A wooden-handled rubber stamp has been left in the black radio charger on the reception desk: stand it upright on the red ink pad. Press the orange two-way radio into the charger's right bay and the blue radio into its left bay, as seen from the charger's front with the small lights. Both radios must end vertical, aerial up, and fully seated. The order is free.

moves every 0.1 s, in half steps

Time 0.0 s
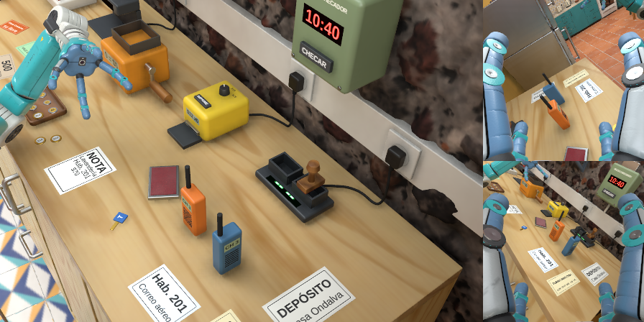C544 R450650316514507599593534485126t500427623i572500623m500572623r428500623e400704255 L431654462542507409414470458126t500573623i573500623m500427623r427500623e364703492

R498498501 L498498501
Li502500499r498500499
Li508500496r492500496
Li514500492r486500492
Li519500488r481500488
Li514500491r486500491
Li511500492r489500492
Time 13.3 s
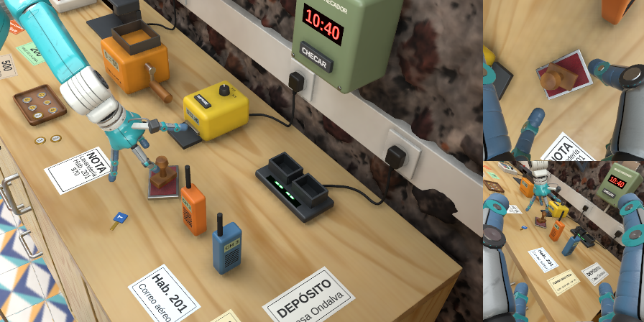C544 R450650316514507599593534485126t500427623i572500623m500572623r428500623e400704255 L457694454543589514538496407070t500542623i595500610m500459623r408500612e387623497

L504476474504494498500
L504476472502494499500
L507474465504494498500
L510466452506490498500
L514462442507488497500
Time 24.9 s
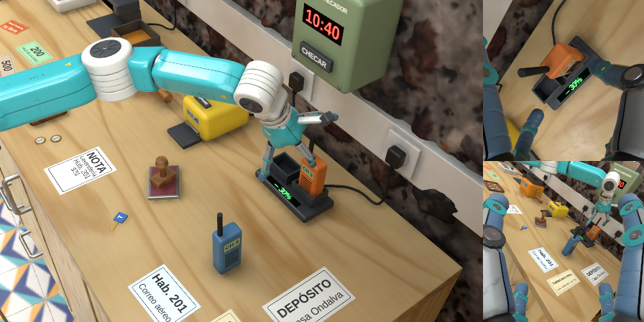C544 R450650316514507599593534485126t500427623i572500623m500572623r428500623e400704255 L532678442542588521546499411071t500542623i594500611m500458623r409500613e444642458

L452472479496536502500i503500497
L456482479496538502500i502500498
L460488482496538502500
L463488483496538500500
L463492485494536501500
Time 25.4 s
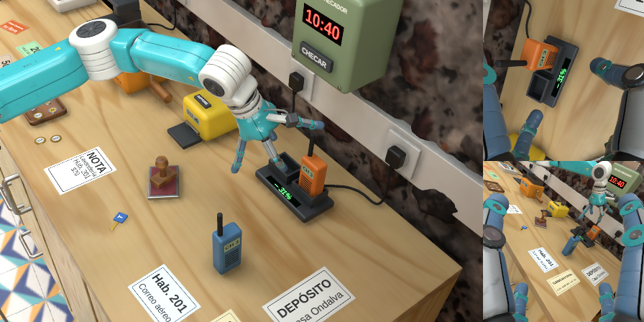C544 R450651316514507599593534485126t500427623i572500623m500572623r428500623e400705255 L521674437547588502513496401073t500543623i595500610m500457623r410500614e436641472

L465494484494536502500
L465492484496538502500
L465492484496538502500
L464492487496536502500
L464494487496536500500
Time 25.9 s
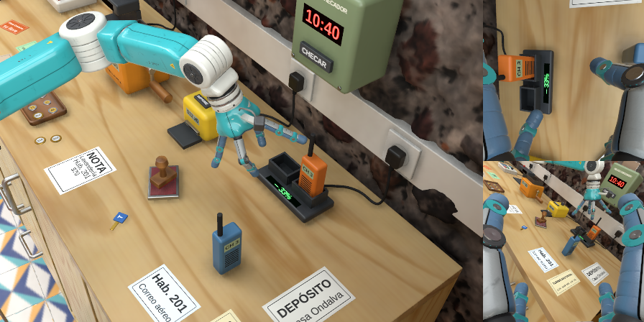C544 R450651316514507599593534485126t500427623i572500623m500572623r428500623e400705255 L511673432544588483478493403073t500543623i595500610m500457623r410500614e430641480

L465494484496536500500
L464494483496536502500
L466494482496538502500
L466498482496538502500
L466498482496536502500
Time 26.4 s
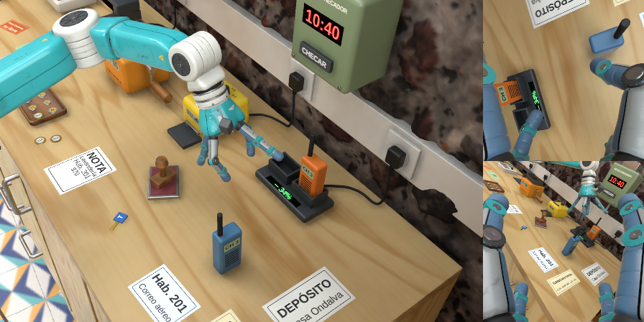C544 R450651316514507599593534485126t500427623i572500623m500572623r428500623e400705255 L502673427534588466446489417073t500543623i595500610m500457623r410500614e426642484

L466502482497536499500
L467504479497536499500
L470510476496536502500
L475516472496534502500
L482524473498526501500
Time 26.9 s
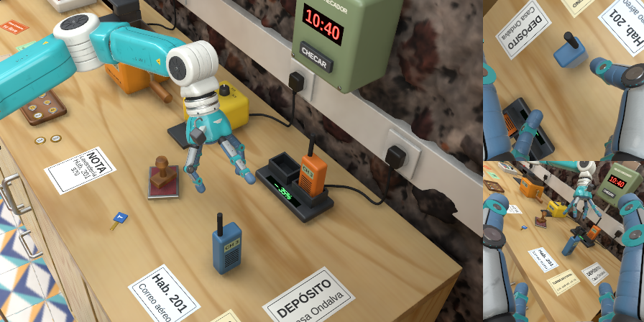C544 R450651316514507599593534485126t500427623i572500623m500572623r428500623e400705255 L494677420521587455422487439073t500543623i595500610m500457623r410500614e425645485

L492526475498516501500
L497520484
L499508494500502500500
hold
hold
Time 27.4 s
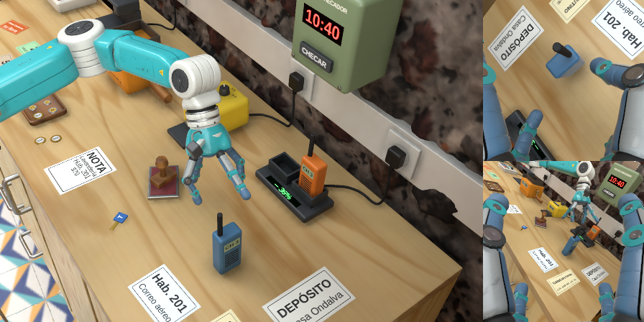C544 R450651316514507599593534485126t500427623i572500623m500572623r428500623e400705255 L494681417519586453419487443073t500543623i595500610m500457623r410500614e426648484

L499510494501498497500
L503524486502498495500
L507540475501500493500
L511550469
L511554469501498497500
